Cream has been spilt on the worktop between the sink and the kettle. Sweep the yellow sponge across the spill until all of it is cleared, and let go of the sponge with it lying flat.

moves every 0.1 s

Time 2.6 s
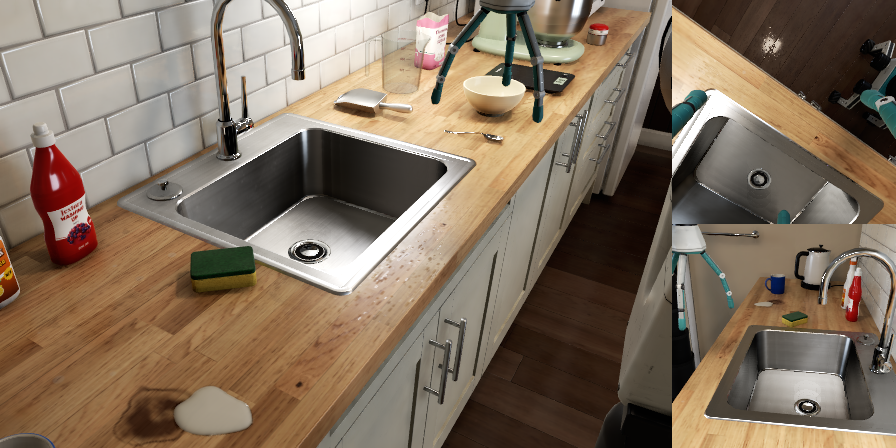C532 R567586492500600500455500411175t500404700i583548700m417548700e647515453

R500499498
R493500495t500506500i495497500m505497500
R482502489500499500500t500512500i490494500m510494500
R466505481t500512500i490494500m510494500
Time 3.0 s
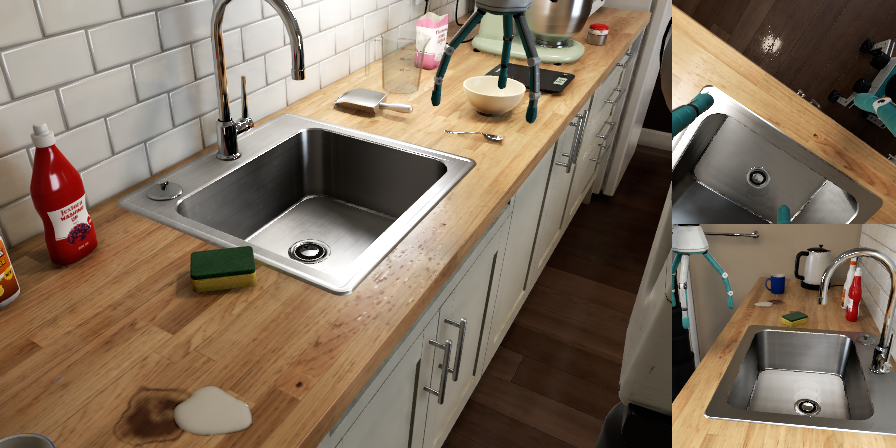C532 R564587491500600500455500411160t500414700i575543700m425543700e646515454

R452507473500498500500t500511500i491495500m509495500
R441509467500498500500t500511500i490495500m510495500
R436510464500497500500t500511500i490495500m509495500
R434511463t500511500i491495500m509495500
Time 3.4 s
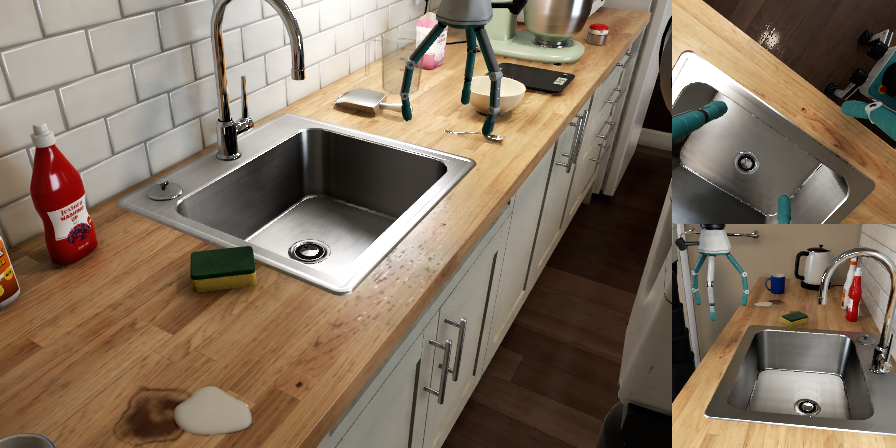C532 R547590481500600500457500410132t500428700i563537700m437537700e635521462

R434512463500497500500t500511500i491494500m509494500
R434512463t500510500i491494500m509494500
R435513463500497500500t500505500i493496500m507496500
R435513463t500518499i477487499m523487499e437529516
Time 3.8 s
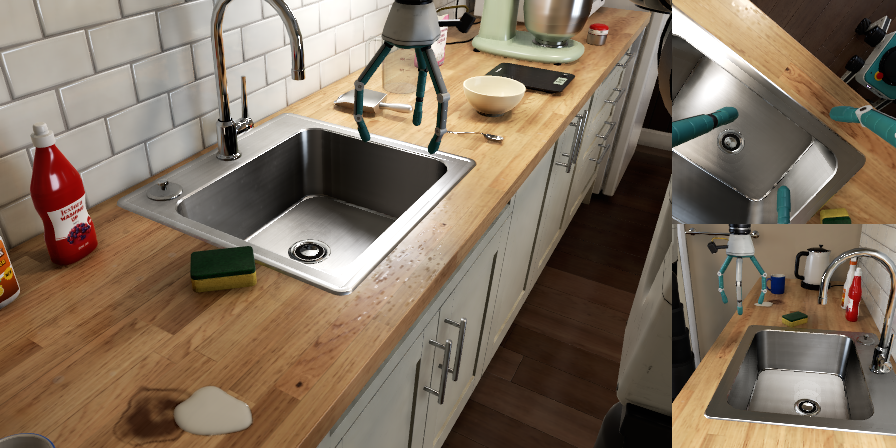C532 R526594470501600500460500408108t500439700i552530700m448530700e616532470

R435514463501498501500t500501500i499500500m501500500
R435514463501498501500
R435515463500497501500
R435516463
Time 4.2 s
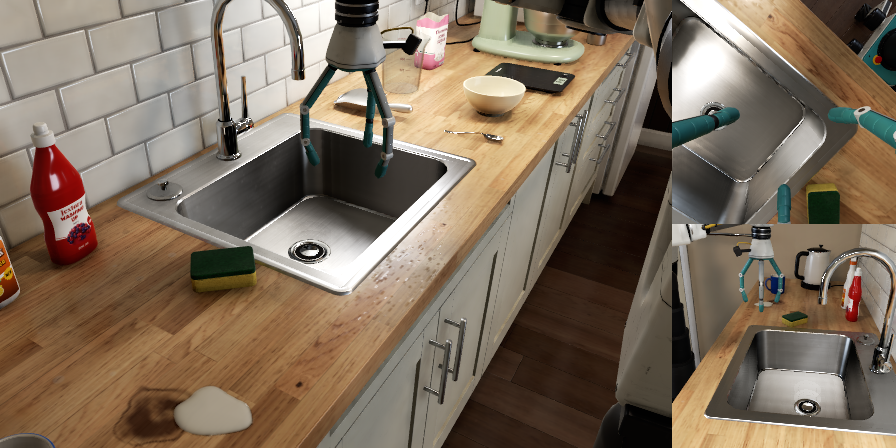C532 R506599459500600500462500408107t500440700i552530700m448530700e594541473

R435517463500497500500
R435518463
R436519463501498501500
R437520464501498501500
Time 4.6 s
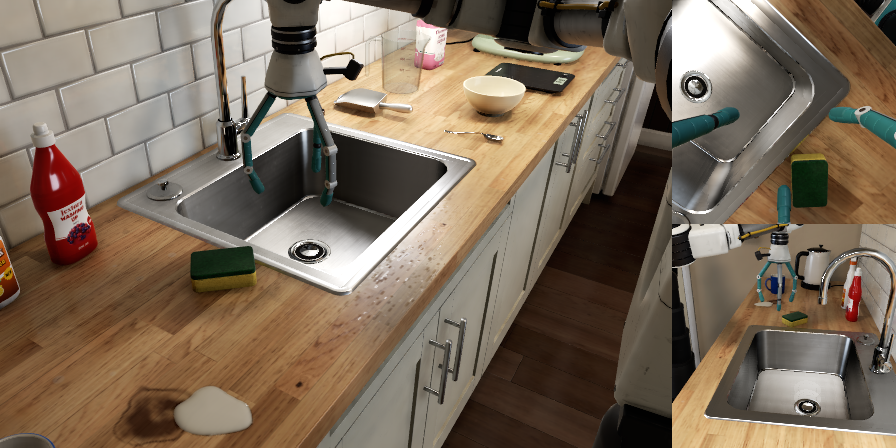C532 R485606448501600500464500407108t500440700i552530700m448530700e572547471

R437521464501498501500
R438523465500497501500
R438524465
R445523469500498501500
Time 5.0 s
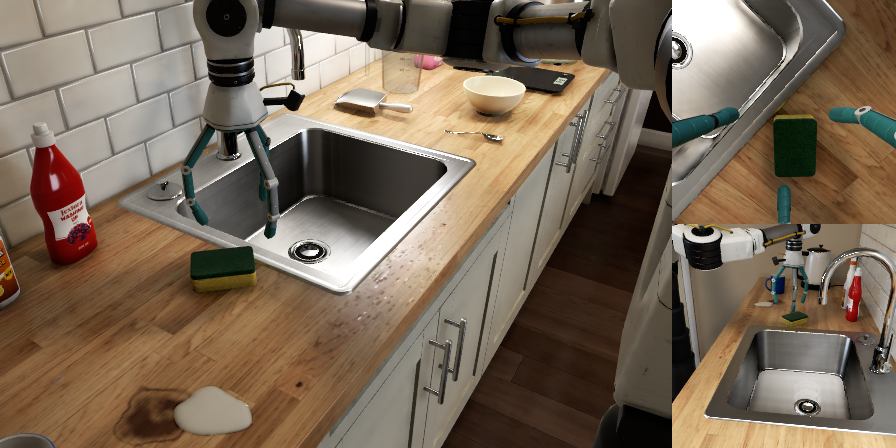C532 R465613438501600499467500406108t500440700i552530700m448530700e552552463

R455519473501498501500
R469513481
hold
hold
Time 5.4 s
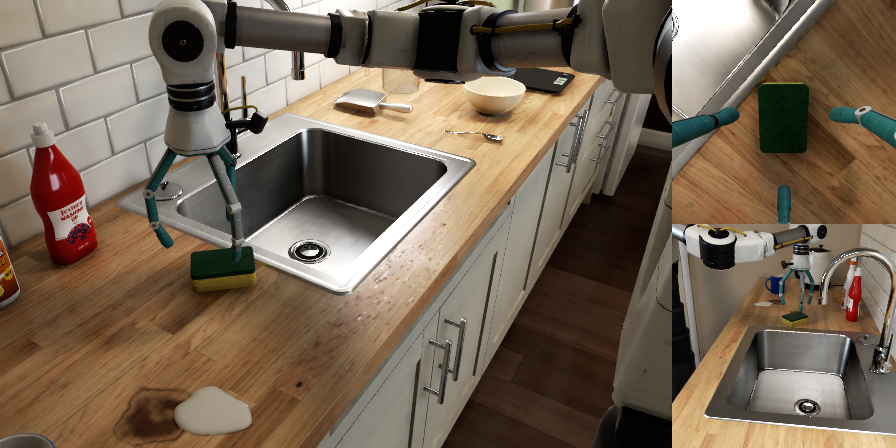C532 R455618432501600500468500405108t500440700i552530700m448530700e541554457

hold
hold
hold
hold
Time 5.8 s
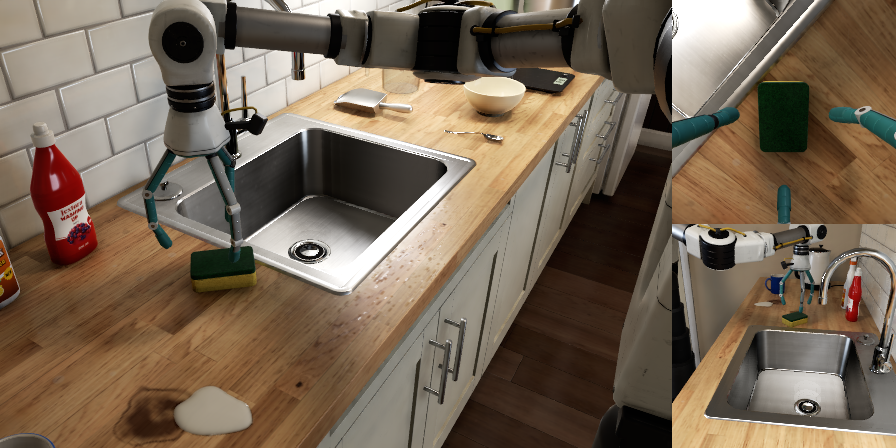C532 R455618432500600500468500405108t500440700i552530700m448530700e540554457

hold
R501498498
R501498497
hold
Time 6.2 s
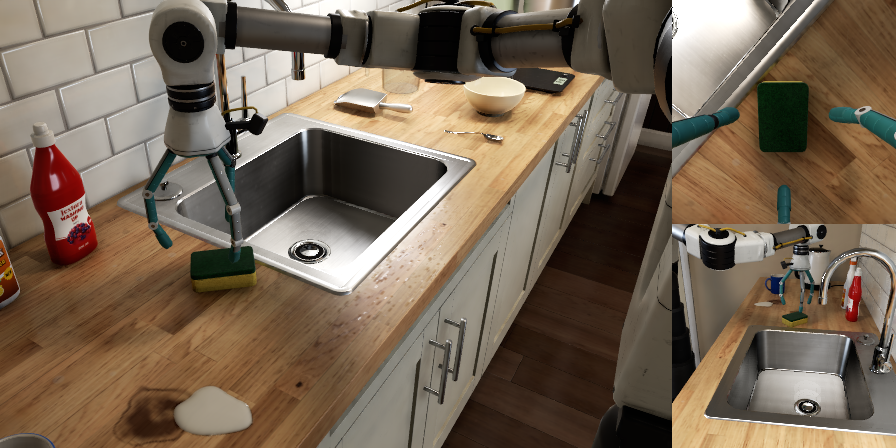C532 R455618432500600500468500405108t500440700i552530700m448530700e540554457

hold
hold
R501508499t500503500i498498500m502499500
R502518500t500504500i496498500m504498500
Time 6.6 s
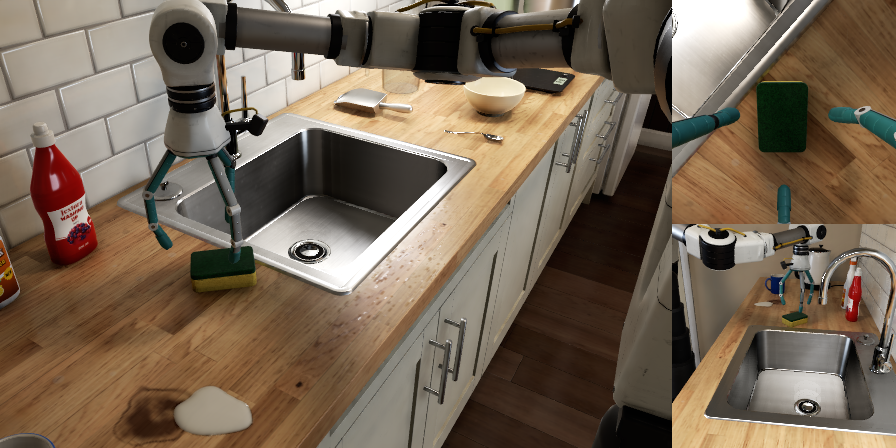C532 R455619432500600500468500405105t500442700i551529700m448530700e540555457

R503529500
R503535500t500504500i495497500m505497500
R502534500t500502500i499499500m501499500
R501528499t500504500i497498500m504498500
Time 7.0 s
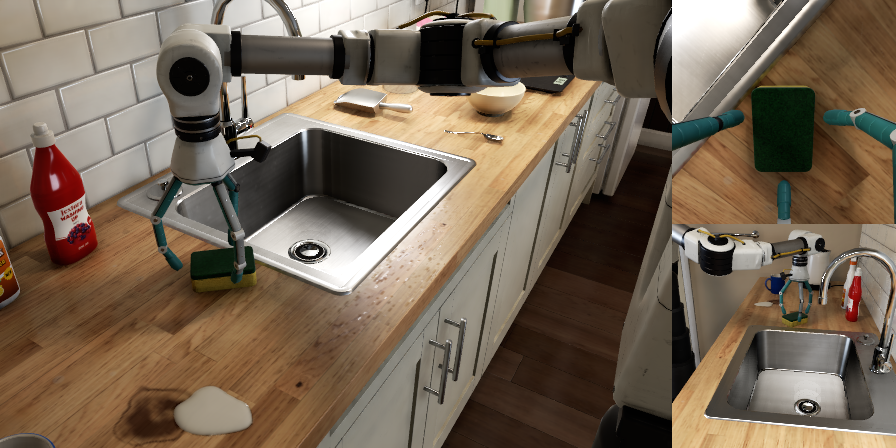C532 R456629432500600500468500405096t500446700i547527700m453527700e542559456

R501519498t500504500i495497500m505497500
Rt500501500i498499500m501499500
Rt500503500i496498500m504498500
Rm502499500
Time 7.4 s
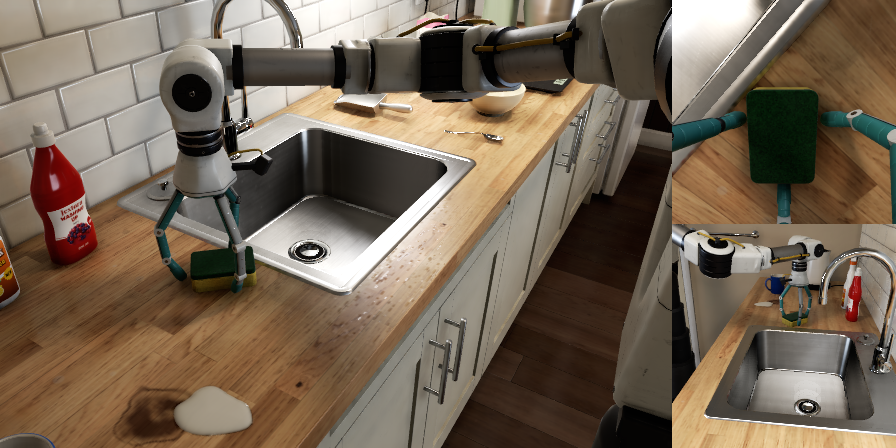C532 R456633432500600500468500405087t500449700i543525700m457525700e542561456

Rt500505500i496497500m504498500
Rt500505500i496497500m504497500
Rt500505500i496497500m504497500
Rt500505500i495498500m504497500
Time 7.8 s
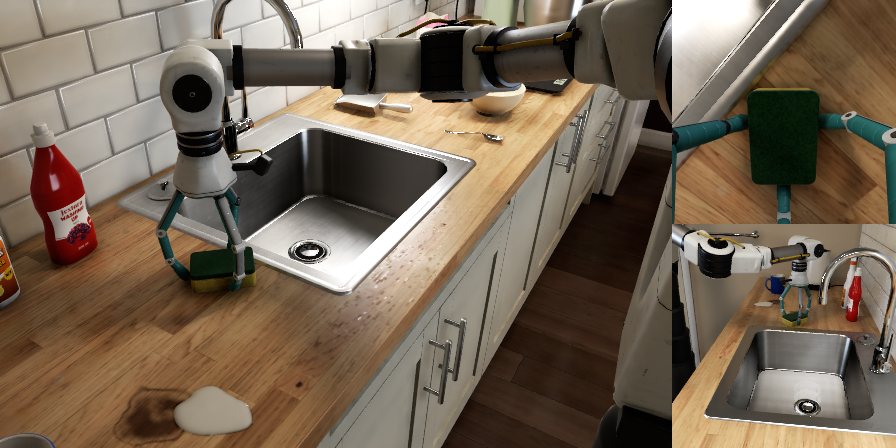C532 R456633432500600500468500405076t500455700i538522700m461522700e542561456

Rt500505500i495498500m505498500
Rt500505500i495497500m505498500
Rt500505500i495497500m505498500
Rt500506500m505497500
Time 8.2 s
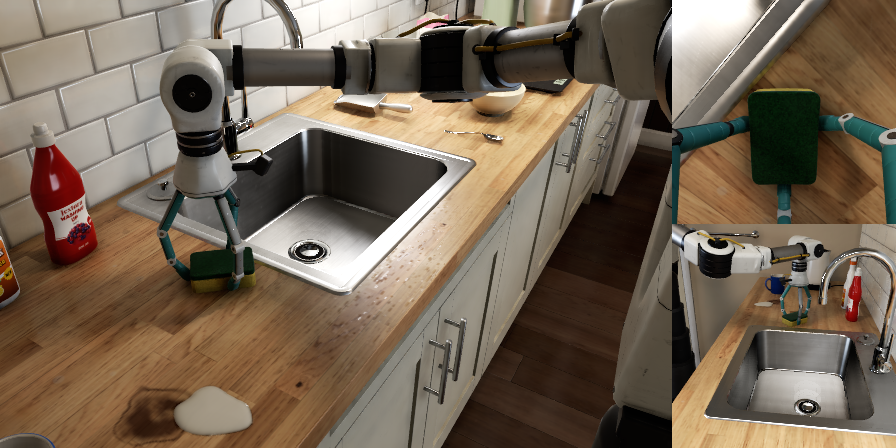C532 R456633432500600500468500405069t500459700i535521700m464521700e542561456

Ri495497499
Rt500506499m505497499
Rt500506499m505497499
Ri495497500
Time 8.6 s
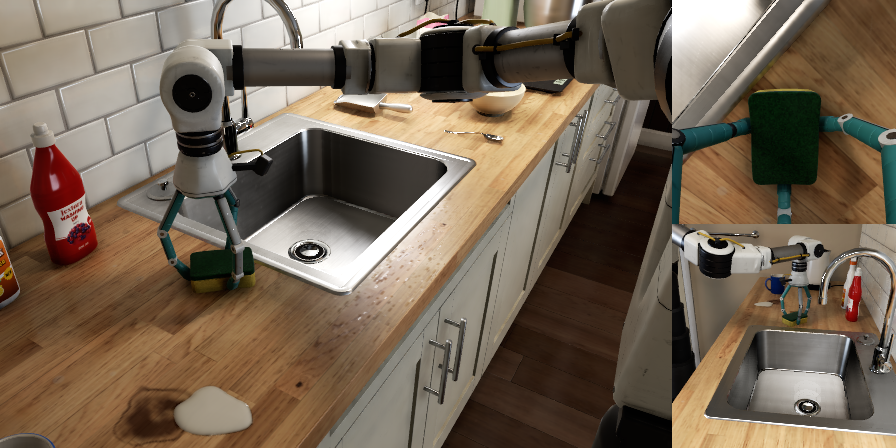C532 R456633432500600500468500405065t500463700i534520700m466520700e542561456

R501499497t500505500
R502499487t500505500
R504499474t500505500
R506500458t500506500
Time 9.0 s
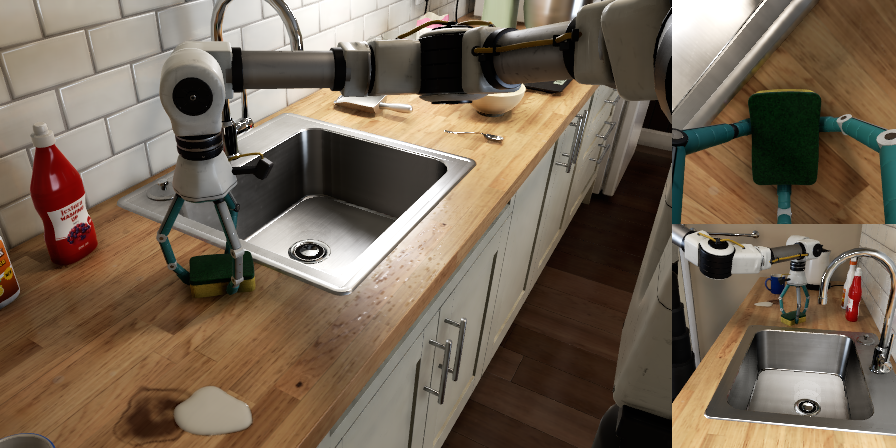C532 R457633428500600500468500405063t500464700i533520700m466520700e542561455

R507500447t500501499i495496499m500499499
R508500440
R509500438
R509500436t500501500i495497500m500501500
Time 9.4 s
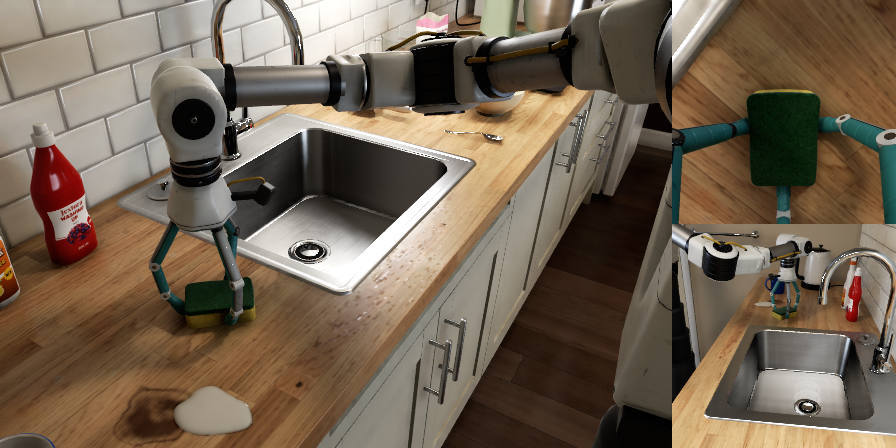C532 R459633410500600501468500405065t500462700i532519700m464520699e539564452

R509501436t500501500
R509501436
R510501437t500501499i495497499m501500500
R511501438t500501500i495497499
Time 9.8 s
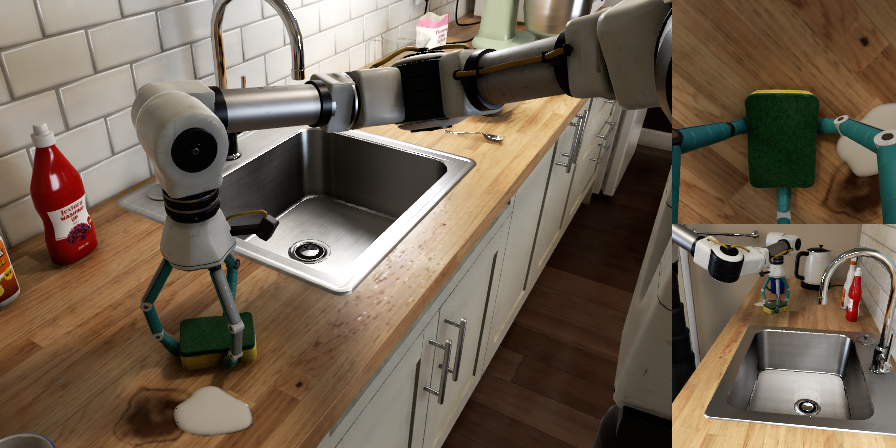C532 R462634391500600501468501405066t500460699i530518700m462521699e533567446

R512500438t500501500
R513500440t500501500i495497500m501500500
R513500441t500501500
R512500444i495497500
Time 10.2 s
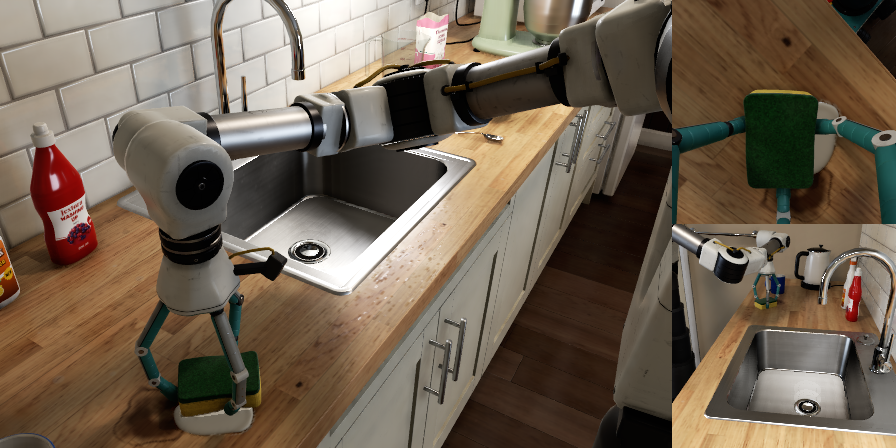C532 R466634373500600501468501405066t500458700i529517700m462521699e526571438

R510500447t500501500i495496499m501500500
R501500457t500501500i495496499
R492500469i495496499
R484499490t500501500m501501500
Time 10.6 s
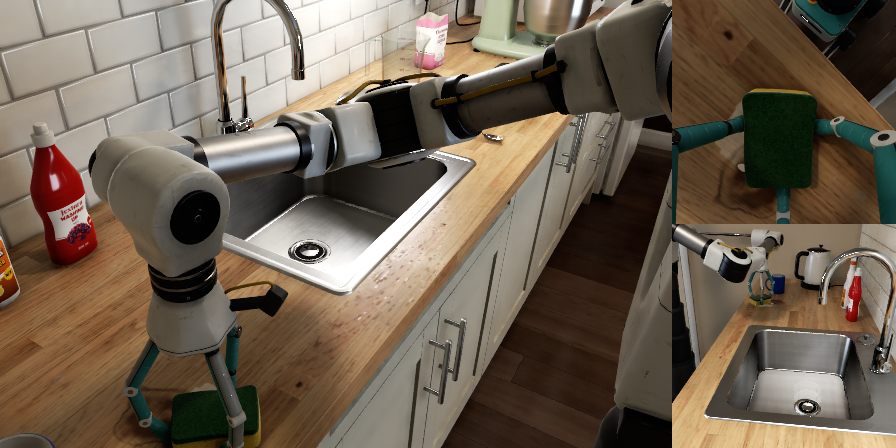C532 R466634360500600501468501405066t500457700i528516700m462521699e521573429

R481499508t500501500i495497500
R482499527
R486500539t500504499i495497498m505498499
R488500546t500505499i493496498m507497499
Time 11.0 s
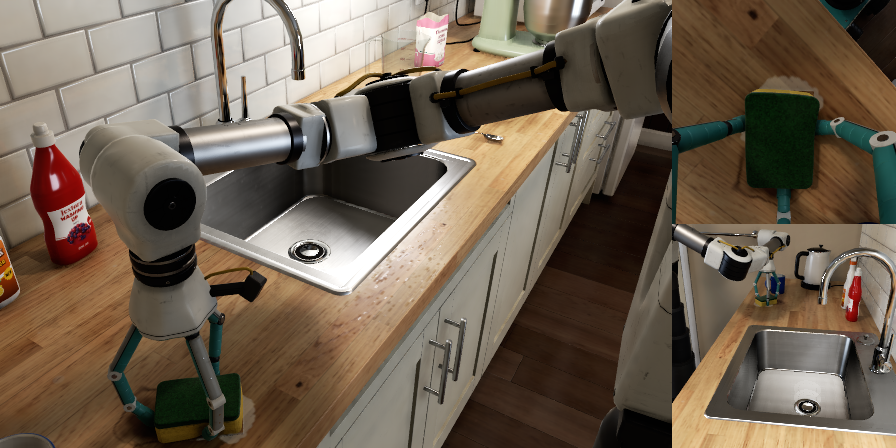C532 R461634368500600500468500405065t500458699i527516700m463521699e521571431

R489500548t500505499
R489499549m505497500
R489499548t500504500i493495499m505497500
R490498543
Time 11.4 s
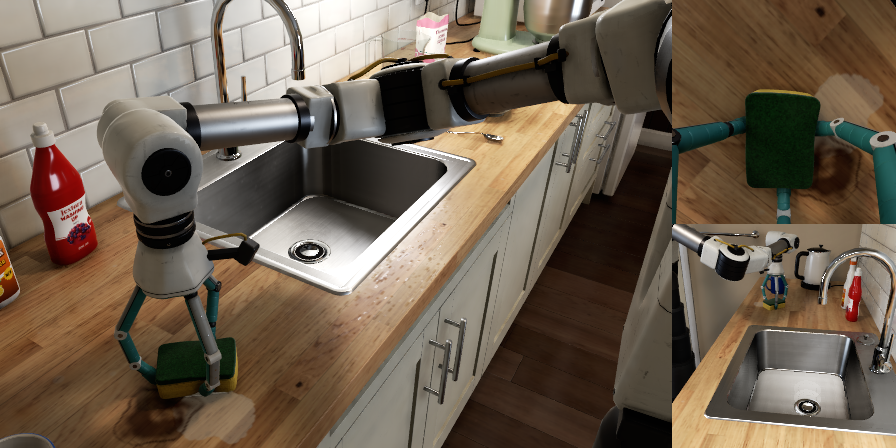C532 R457634383500600500468500405061t500459699i526516700m465520699e525569438

R492497536t500504500
R495497524t500505499i493495498m505498499
hold
R499498504500500500500
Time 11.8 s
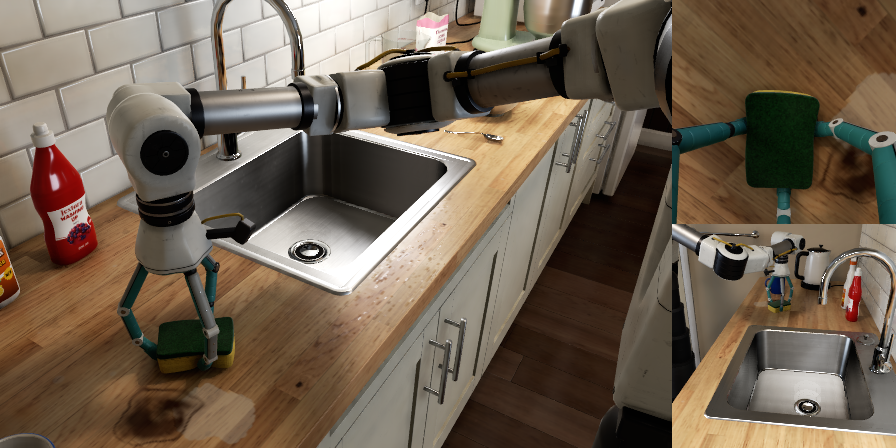C532 R455634391500600500468500405059t500461699i525515699m466519699e528567442

Rt500504500
hold
hold
Rm504498500
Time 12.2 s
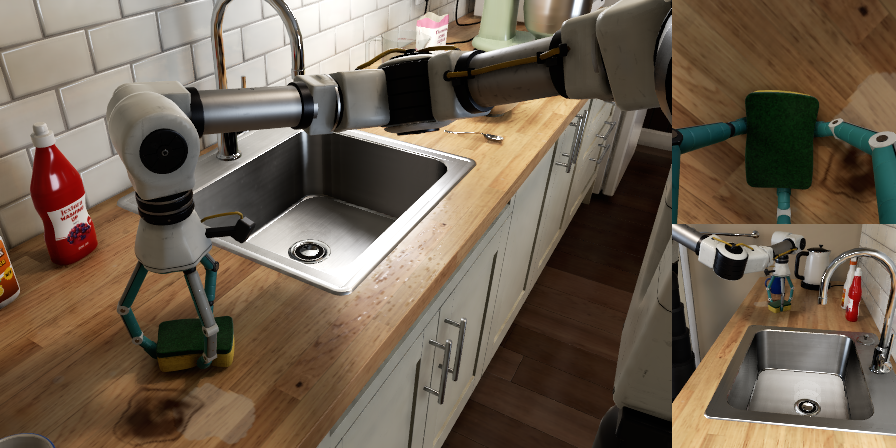C532 R455633391500600500468500405059t500461699i524515699m466519699e528567442

Rt500499500i501499500m500501500
Rt500491500i514507500m492505500
Rt500486500i521511500m488507500
Rt500487500i519510499m489507500
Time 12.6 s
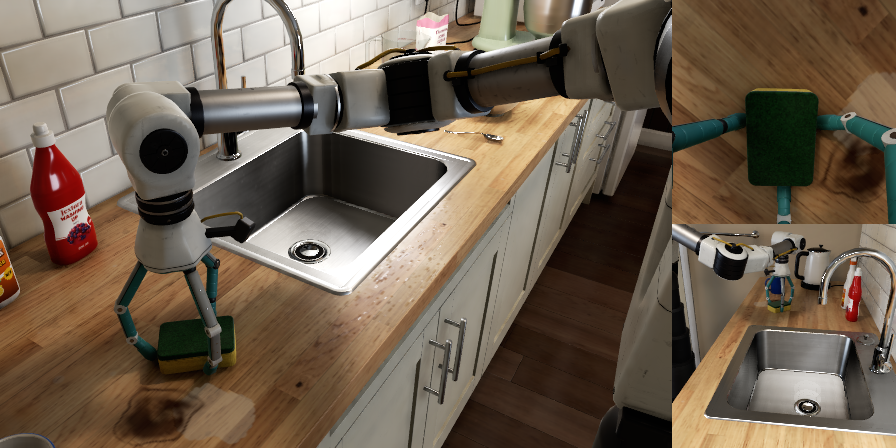C532 R455633391500600500468500405086t500449699i541524700m456525699e528567442

Rt500493500i511506500m494504500
hold
hold
R501497498t500498500i502501500m497501500
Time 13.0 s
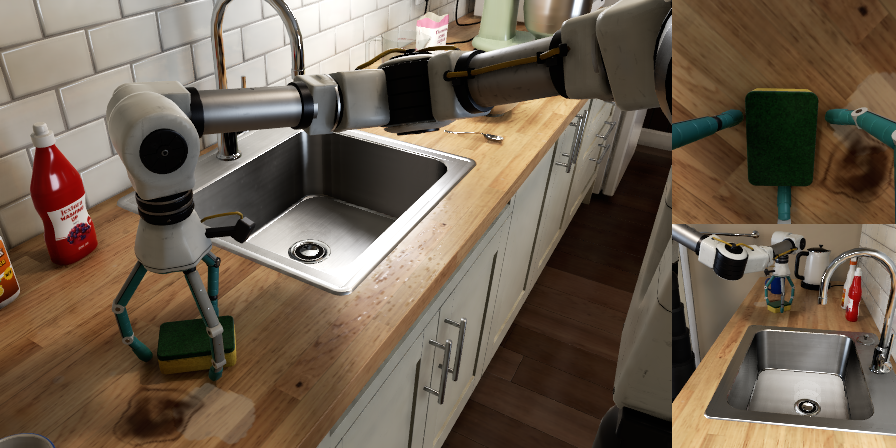C532 R455633391500600500468500405098t500445699i548528700m453528699e528567442

R501487498t500495500i504502500m495503500
R501474498
R504456497
R509444494
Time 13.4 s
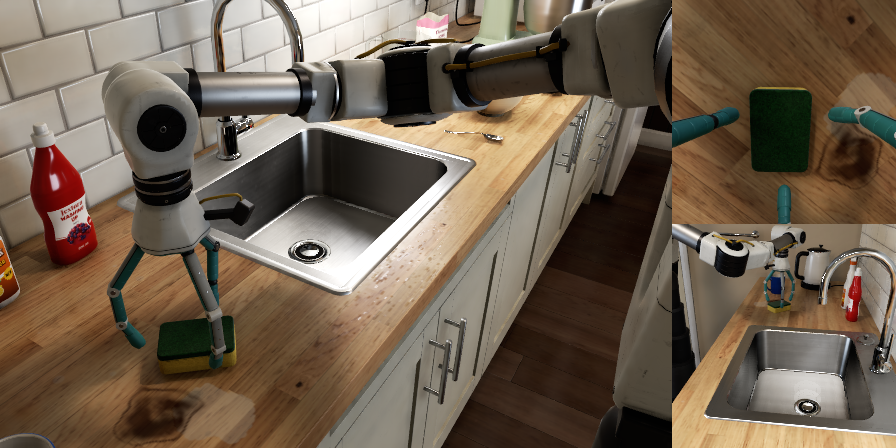C532 R455625391500600500468500405107t500440699i552530700m448530699e527564442

R519439489e496467512
R527440484e498457516
R529450483e499456516
R526462485e500466512
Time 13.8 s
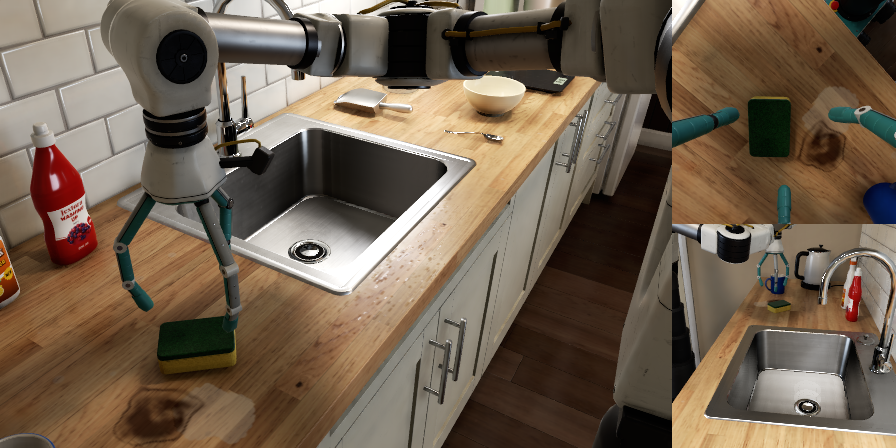C532 R463607387499600500468500405107t500440699i552530700m448530699e526553447

R518477490
hold
hold
hold
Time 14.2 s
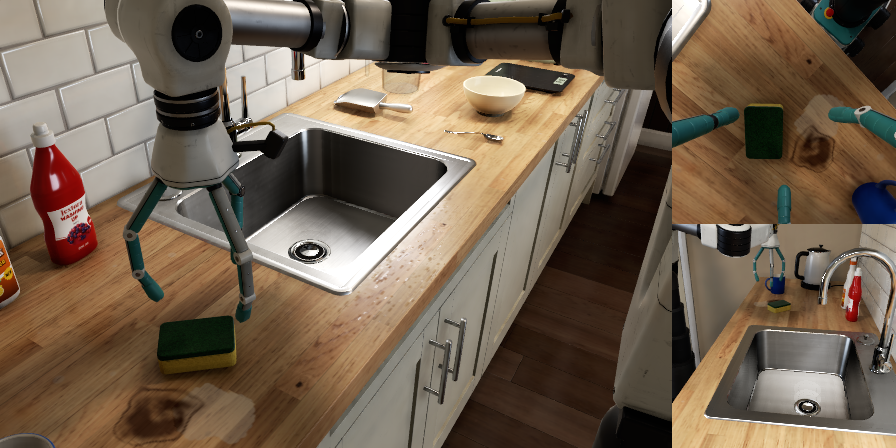C532 R466604385500600500468500405107t500440699i552530700m448530699e526548448

hold
hold
hold
hold
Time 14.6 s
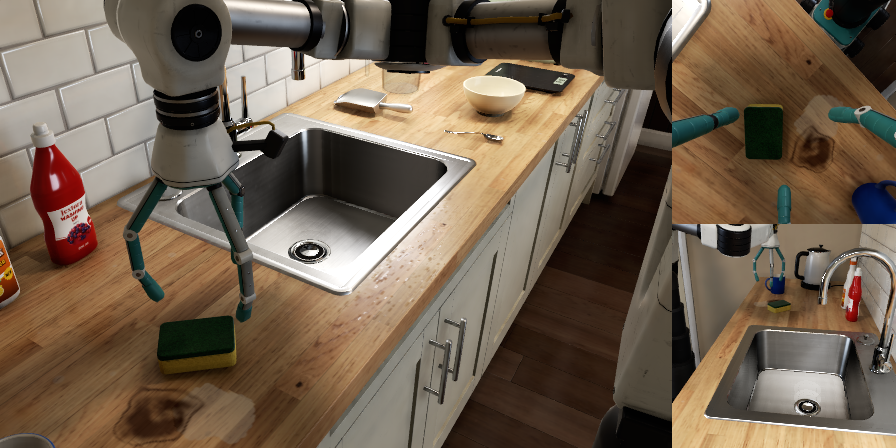C532 R466604385500600500468500405107t500440699i552530700m448530699e526548448

hold
hold
hold
hold
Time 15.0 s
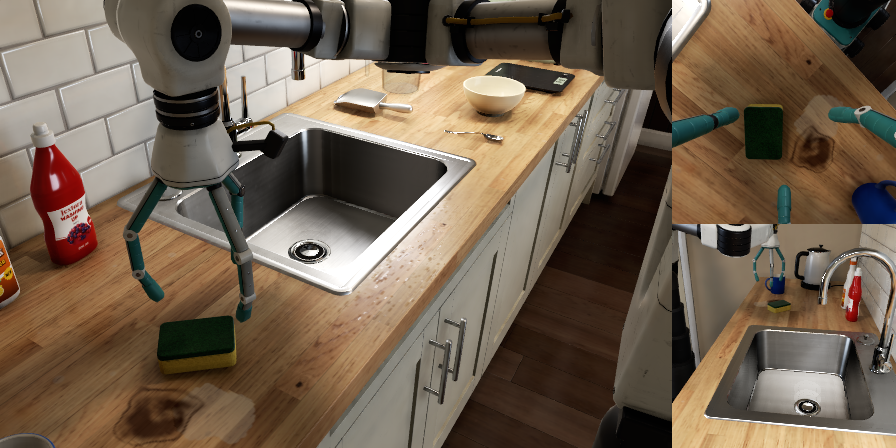C532 R466604385500600500468500405107t500440699i552530700m448530699e526548448

hold
hold
hold
hold
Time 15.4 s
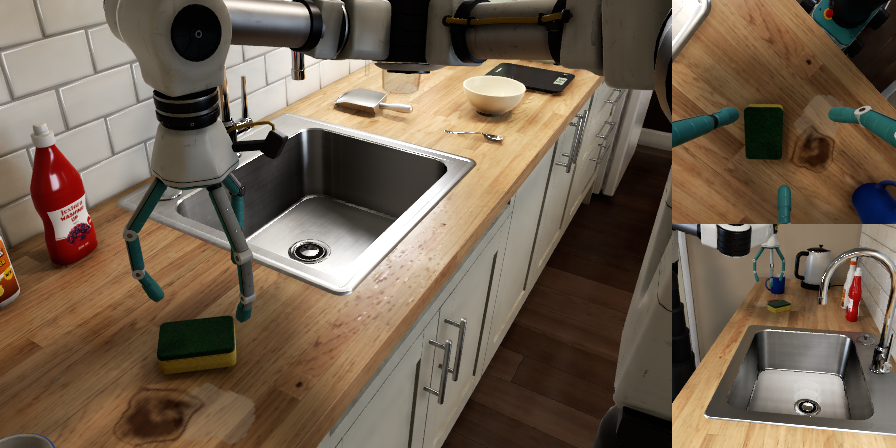C532 R466604385500600500468500405107t500440699i552530700m448530699e526548448

hold
hold
hold
hold
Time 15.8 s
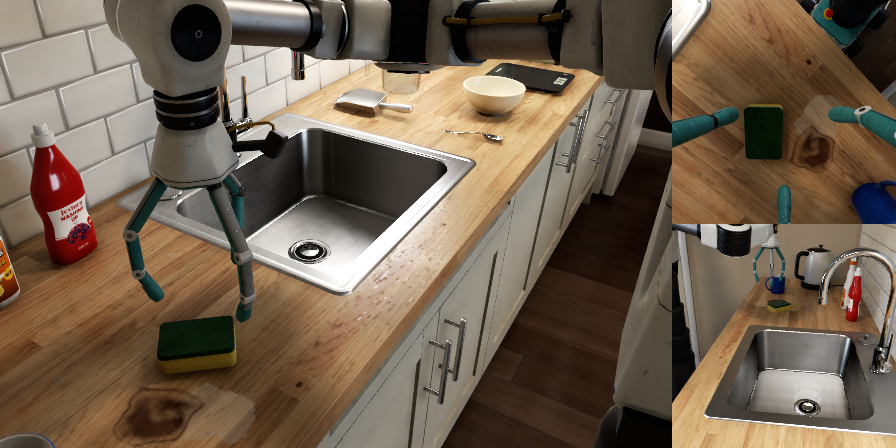C532 R466604385500600500468500405107t500440699i552530700m448530699e526548448

done
